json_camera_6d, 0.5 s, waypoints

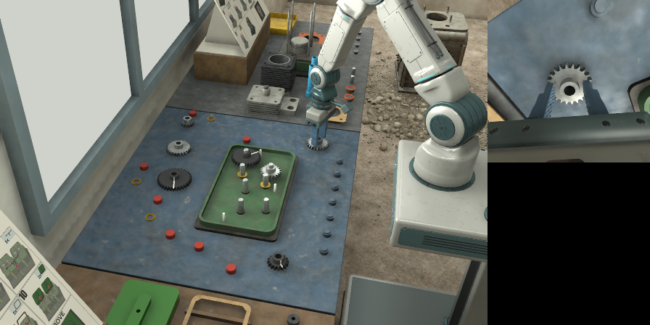R 237 -77 1815, -1 80 60, -57 49 -66, 41. Base. Camera 1039, 1 -80 -60
{"arm": {"position": [0.237, -0.077, 1.815], "rotation": [0.821, 0.347, -0.454, -0.571, 0.489, -0.659], "gripper": 0.041}, "base": [0.000, 0.000, 0.000]}

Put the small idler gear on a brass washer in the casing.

{"arm": {"position": [0.237, -0.077, 1.816], "rotation": [0.820, 0.347, -0.455, -0.572, 0.483, -0.663], "gripper": 0.001}, "base": [0.000, 0.000, 0.000]}
